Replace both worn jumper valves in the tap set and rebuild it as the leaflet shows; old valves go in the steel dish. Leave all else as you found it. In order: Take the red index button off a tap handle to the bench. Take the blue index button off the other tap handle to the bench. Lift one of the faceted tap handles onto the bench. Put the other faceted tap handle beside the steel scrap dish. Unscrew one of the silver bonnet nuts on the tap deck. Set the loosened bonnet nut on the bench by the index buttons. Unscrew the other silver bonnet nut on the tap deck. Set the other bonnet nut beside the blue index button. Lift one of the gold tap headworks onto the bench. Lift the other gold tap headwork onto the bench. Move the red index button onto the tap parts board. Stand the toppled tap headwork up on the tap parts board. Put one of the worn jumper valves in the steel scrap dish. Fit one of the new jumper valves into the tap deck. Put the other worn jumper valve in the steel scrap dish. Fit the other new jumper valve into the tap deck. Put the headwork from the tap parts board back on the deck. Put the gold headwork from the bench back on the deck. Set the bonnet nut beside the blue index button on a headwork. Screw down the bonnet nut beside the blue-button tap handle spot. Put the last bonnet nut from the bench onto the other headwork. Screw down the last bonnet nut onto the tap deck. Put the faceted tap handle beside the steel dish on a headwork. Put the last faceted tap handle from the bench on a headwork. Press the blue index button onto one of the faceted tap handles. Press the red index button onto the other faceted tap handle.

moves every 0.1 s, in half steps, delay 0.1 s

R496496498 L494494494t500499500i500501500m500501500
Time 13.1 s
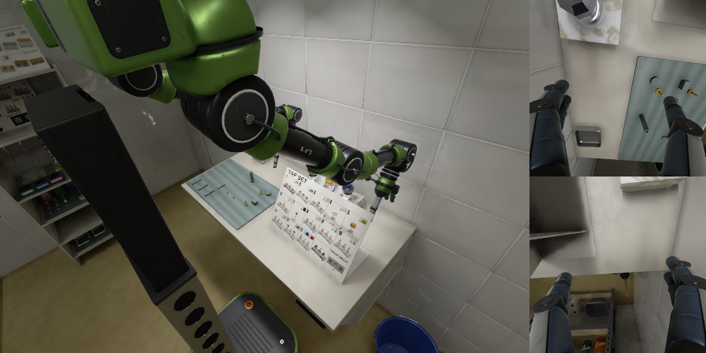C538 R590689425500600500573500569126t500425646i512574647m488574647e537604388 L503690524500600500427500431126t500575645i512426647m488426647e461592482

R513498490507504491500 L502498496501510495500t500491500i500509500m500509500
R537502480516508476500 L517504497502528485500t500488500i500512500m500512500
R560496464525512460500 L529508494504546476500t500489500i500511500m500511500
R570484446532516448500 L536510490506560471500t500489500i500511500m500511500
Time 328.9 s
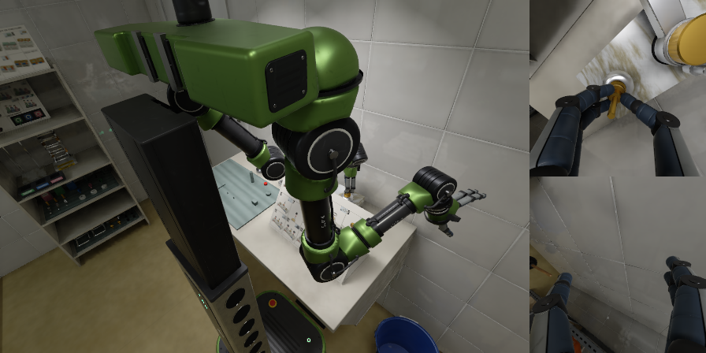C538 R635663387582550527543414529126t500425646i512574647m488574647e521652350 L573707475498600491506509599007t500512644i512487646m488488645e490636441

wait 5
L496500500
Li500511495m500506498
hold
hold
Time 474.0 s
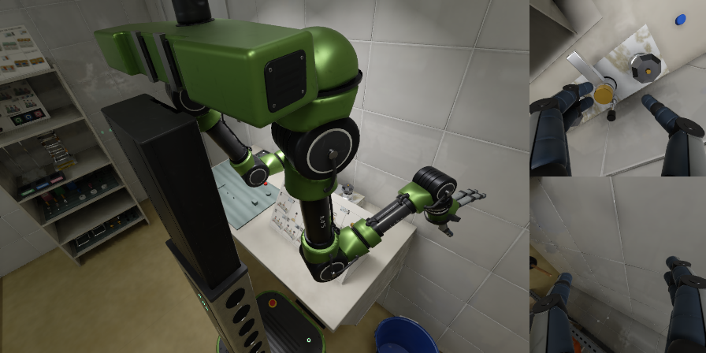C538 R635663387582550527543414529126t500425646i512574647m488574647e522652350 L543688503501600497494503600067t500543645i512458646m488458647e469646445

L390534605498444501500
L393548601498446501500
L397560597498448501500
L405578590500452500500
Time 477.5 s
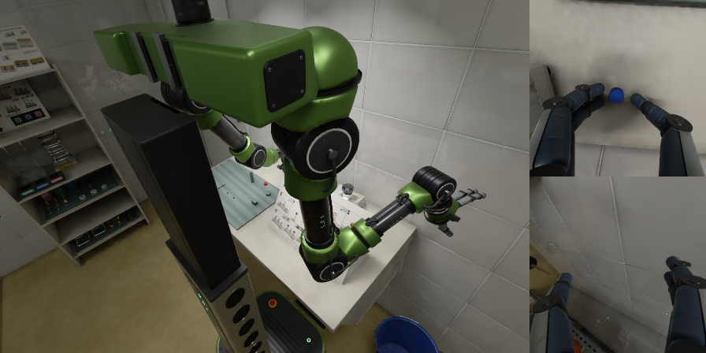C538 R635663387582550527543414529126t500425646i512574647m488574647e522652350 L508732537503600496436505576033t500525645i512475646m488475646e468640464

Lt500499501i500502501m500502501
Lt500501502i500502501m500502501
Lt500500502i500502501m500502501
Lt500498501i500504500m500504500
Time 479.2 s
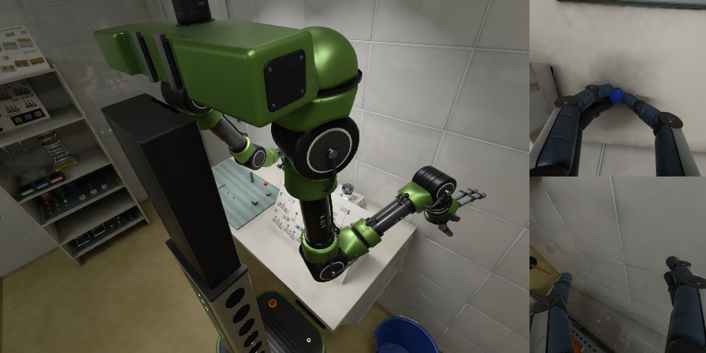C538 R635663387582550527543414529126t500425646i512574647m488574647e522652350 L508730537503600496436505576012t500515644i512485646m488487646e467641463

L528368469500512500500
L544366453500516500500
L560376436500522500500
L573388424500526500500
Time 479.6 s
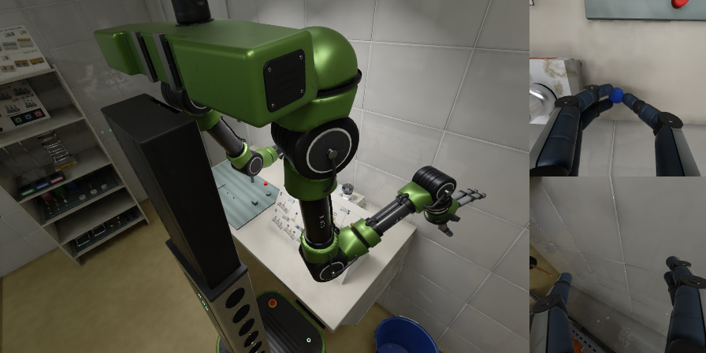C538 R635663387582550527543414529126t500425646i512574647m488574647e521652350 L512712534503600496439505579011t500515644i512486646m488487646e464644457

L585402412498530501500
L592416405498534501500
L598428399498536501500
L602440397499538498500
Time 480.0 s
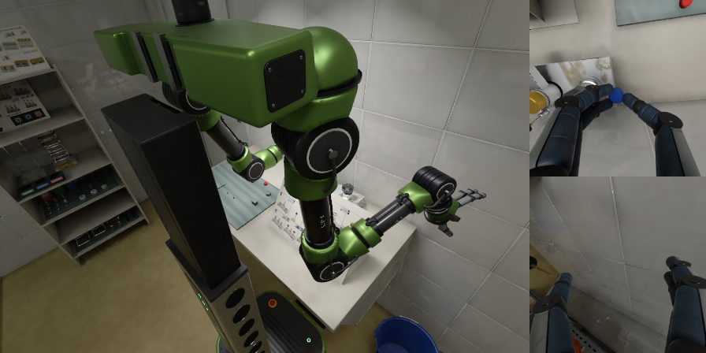C538 R635663387582550527543414529126t500425646i512574647m488574647e522652350 L524696521502600496452504587011t500515644i512486646m488487646e466645451

L605452395499538498500
L607462394499538498500
L608472391499538498500
L609480390499538498500
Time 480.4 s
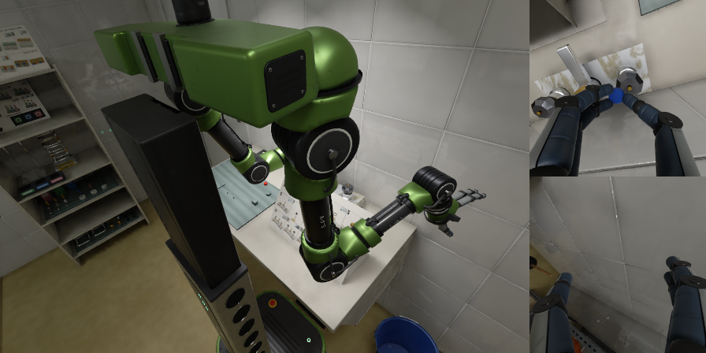C538 R635663387582550527543414529126t500425646i512574647m488574647e522652350 L540687506502600496470504595011t500515644i512486646m488487646e471645447

L610490388499538498500
L609500390500536500500
L606516392498534501500
L597530400499532498500
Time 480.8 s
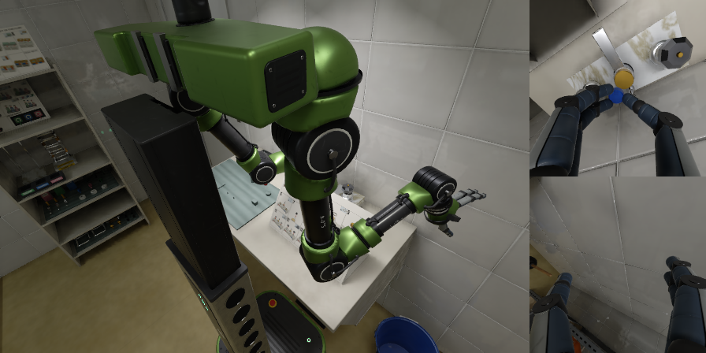C538 R635663387582550527543414529126t500425646i512574647m488574647e522652350 L558685489501600496490505599011t500515644i512486646m488487646e479642443

L575542423499524498500
L548548448499516498500
L523536472
hold
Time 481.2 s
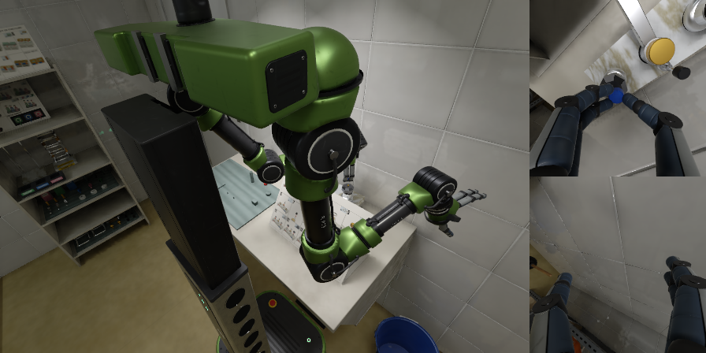C538 R635663387582550527543414529126t500425646i512574647m488574647e522652350 L571691476499600495504505600011t500515644i512486646m488487646e487639440

hold
hold
hold
hold
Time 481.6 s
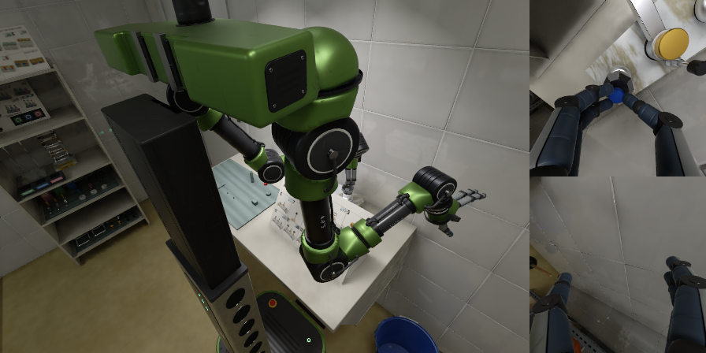C538 R635663387582550527543414529126t500425646i512574647m488574647e522652350 L572694474500600495506505600011t500515644i512486646m488487646e487638439

hold
hold
L497498502i500512495
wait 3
L496502500
L497506502
L496512500
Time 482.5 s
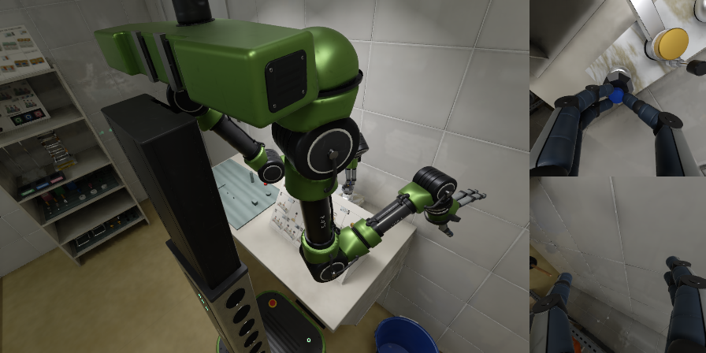C538 R635663387582550527543414529126t500425646i512574647m488574647e522652350 L572694474500600495506505600011t500515644i512486646m488487646e487638439

L498514501
L497516499
L497518499
L497514499
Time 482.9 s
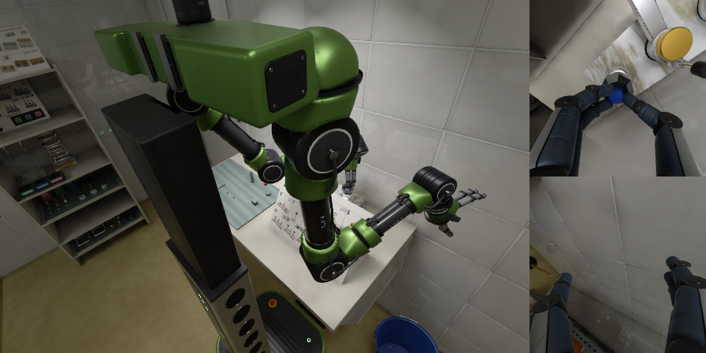C538 R635663387582550527543414529126t500425646i512574647m488574647e522652350 L572696474500600495506505600011t500515644i512486646m488487646e487638439

hold
hold
hold
L496498500
L496492500
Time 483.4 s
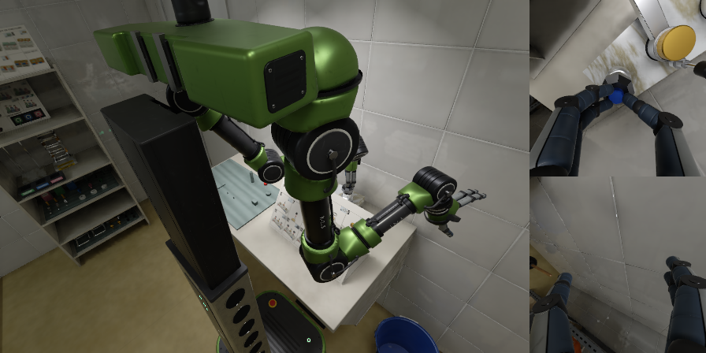C538 R635663387582550527543414529126t500425646i512574647m488574647e522652350 L573697474500600495506505600011t500515644i512486646m488487646e487638439

hold
hold
hold
hold
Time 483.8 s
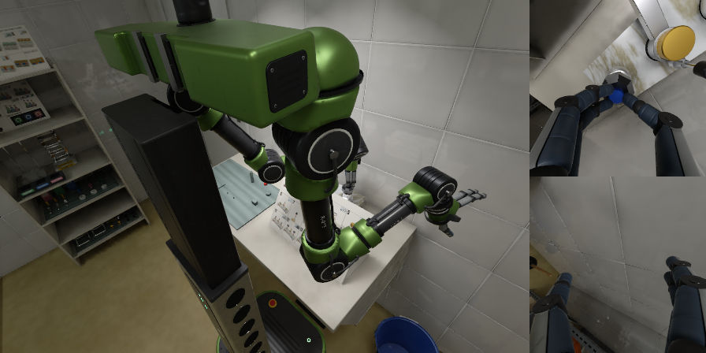C538 R635663387582550527543414529126t500425646i512574647m488574647e522652350 L573697474500600495506505600011t500515645i512486646m488487646e487638439

Lt500494498i500506498m500505498
Lt500499500i500500501m500501500
Lt500501500i500498500m500499500
L496492500t500503500i500497500m500497500
L489482504t500504499i500497499m500496499
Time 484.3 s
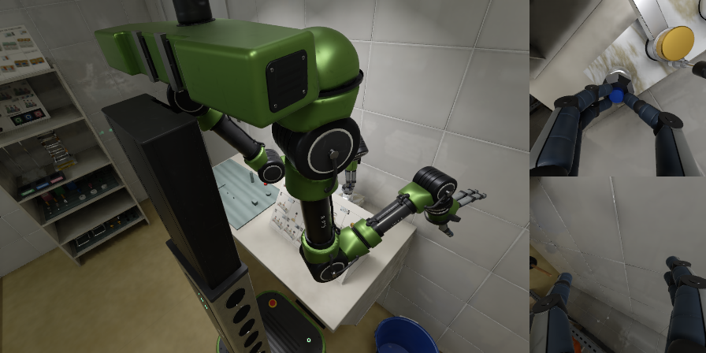C538 R635663387582550527543414529126t500425646i512574647m488574647e521652350 L572697474500600495506505600015t500517645i512484647m488485647e487638439

L478472511500498500500t500508500i500492500m500491500
L448470526500494500500m500491500
L419474544500488500500m500494500
L392486557500484500500
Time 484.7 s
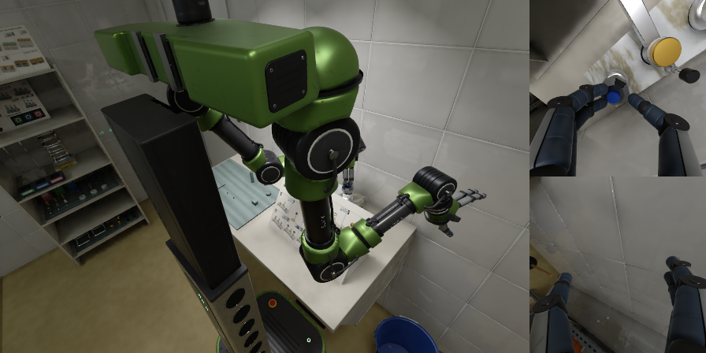C538 R635663387582550527543414529126t500425646i512574647m488574647e521652350 L568693477500600495504505600030t500524645i512477647m488477647e485640439

L377496564500480500500
L372508567500478500500
L371514568500478500500
L371520568500476500500
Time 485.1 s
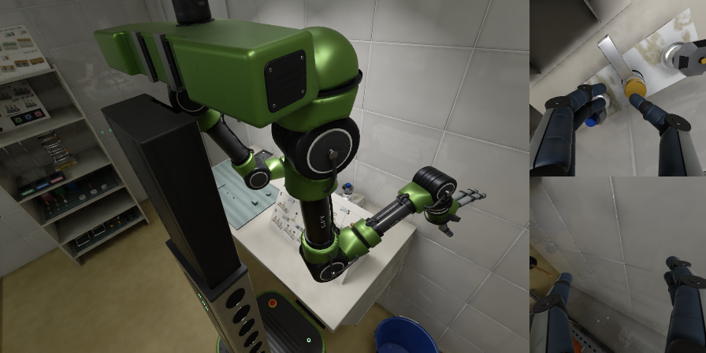C538 R635663387582550527543414529126t500425646i512574647m488574647e521652350 L551692486501600495494505600032t500525645i512476647m488476646e473645440

L371524568501474502500
L371528568501474502500
L372530567501472502500
L372532567500472500500
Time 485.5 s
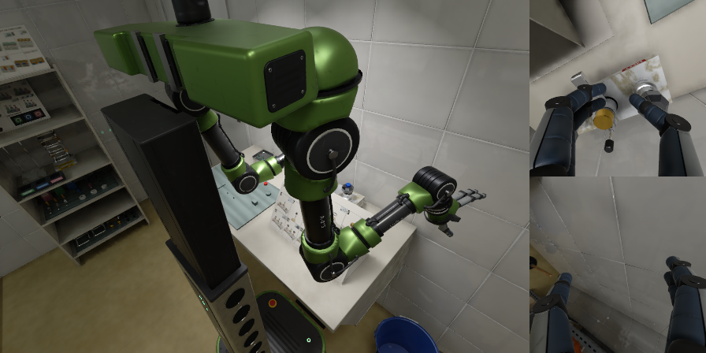C538 R635663387582550527543414529126t500425646i512574647m488574647e522652350 L531696497502600495481505598032t500525645i512476647m488476646e460649440

L372534567500470500500
L372538567500468500500
L373540564501468502500
L375542563501468502500
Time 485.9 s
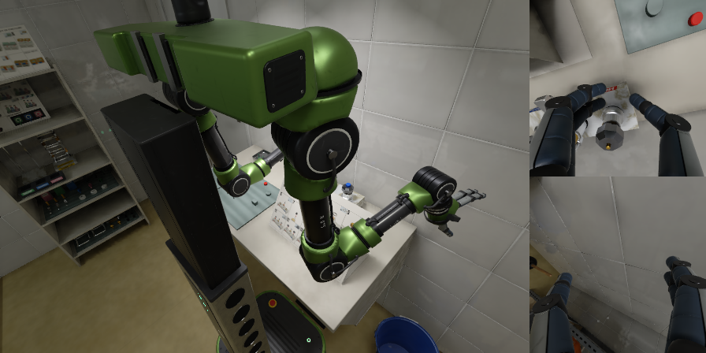C538 R635663387582550527543414529126t500425646i512574647m488574647e522652350 L511702508503600495465506593032t500525645i512476647m488476646e451651438

L375544563501468502500
L377548564501466502500
L377552564501466502500
L381558562501468502500
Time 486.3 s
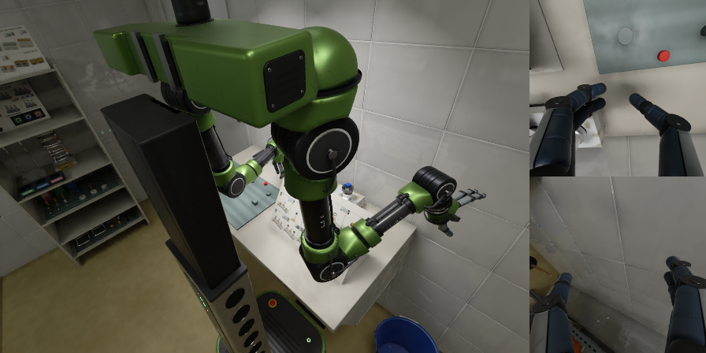C538 R635663387582550527543414529126t500425646i512574647m488574647e522652350 L493709518503600495449506586032t500525645i512476647m488476646e447652437

L386564559501470502500
L404568550500474500500
L425568538502480499500
L452550524
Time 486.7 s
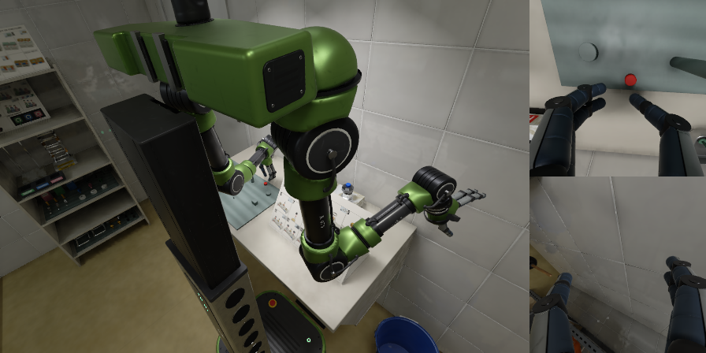C538 R635663387582550527543414529126t500425646i512574647m488574647e522652350 L476719527504600495436506577032t500525645i512476647m488476646e445652439

L474528511503494501500
L489510504
hold
hold
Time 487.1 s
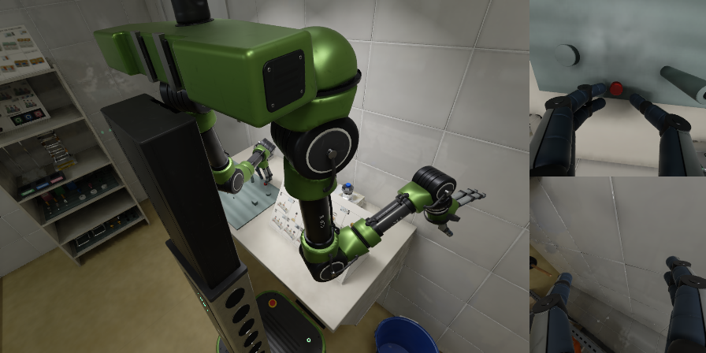C538 R635663387582550527543414529126t500425646i512574647m488574647e522652350 L471724529504600496433506574032t500525645i512476647m488476646e445651441

hold
hold
hold
L501500497
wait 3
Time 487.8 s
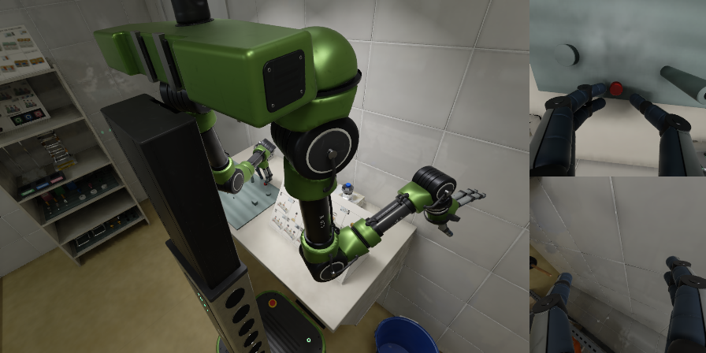C538 R635663387582550527543414529126t500425646i512574647m488574647e522652350 L472724529504600496433505574032t500525645i512476647m488476646e445651441

hold
L500512496
L500524496
L500532496
L501530497500500500500
